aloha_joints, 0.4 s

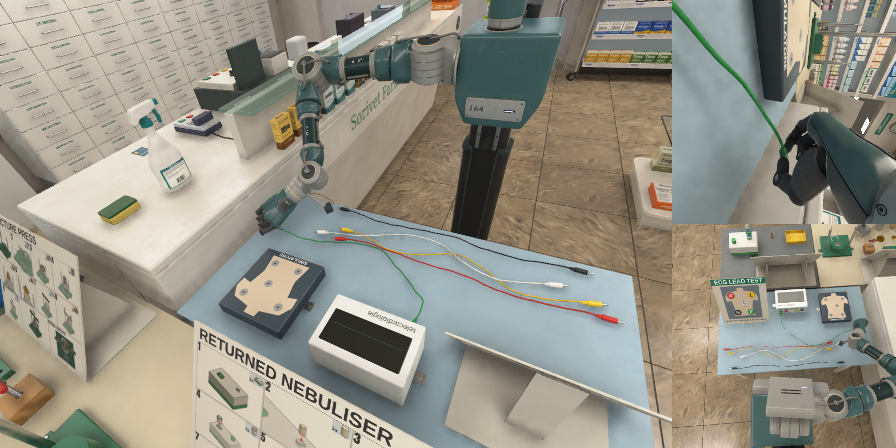R joints 78 79 -118 105 0 -58 52, 487 -512 52, 11 -78 -61, 99 15 -1, 1, tips 18 36 106, 18 59 107, 6 45 62, -10 43 56, -22 42 51. Torso joints 707. Base. Camera 965 116 669, -61 -45 -66, -51 85 -12
[1.370, 1.386, -2.059, 1.841, -0.005, -1.005, 0.906, 0.01, 0.018, 0.036, 0.106, 0.018, 0.059, 0.107, 0.006, 0.045, 0.062, -0.010, 0.043, 0.056, -0.022, 0.042, 0.051, 0.707, 0.000, 0.000, 0.000]

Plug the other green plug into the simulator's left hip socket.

[1.383, 1.396, -2.049, 1.845, 0.025, -0.983, 0.891, 0.00, 0.018, 0.042, 0.103, 0.020, 0.053, 0.104, 0.006, 0.045, 0.062, -0.010, 0.043, 0.056, -0.021, 0.041, 0.051, 0.707, 0.000, 0.000, 0.000]
